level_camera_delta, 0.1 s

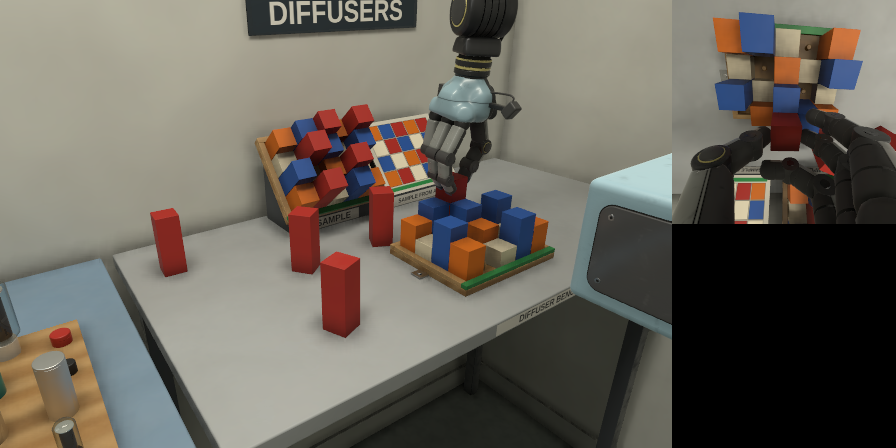R 211 283 868, -8 100 4, -83 -5 -56, 34, tips 0 -28 176, 30 37 178, 0 30 179, -30 -17 149. Base. Camera 1286, -1 40 92, 100 2 0

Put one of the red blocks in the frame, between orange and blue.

R499510500500500500485t500512497i500499500m500485496r500500499 B500500500
